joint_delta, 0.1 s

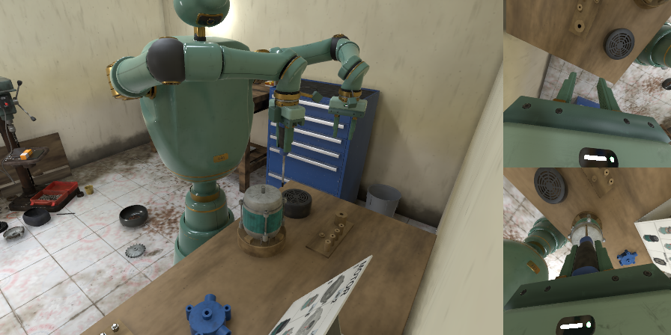R joints 111 2 -99 88 138 -99 33, 402 62 344, 0 1 -100, 99 -16 0, 29. L joints 128 68 -125 118 129 -98 16, 391 337 312, 0 0 -100, -86 -50 0, 40. Torso joints 413. Base. Camera 971 -456 676, -72 52 -47, 58 82 1

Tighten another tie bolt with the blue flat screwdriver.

R470514555529491437306490
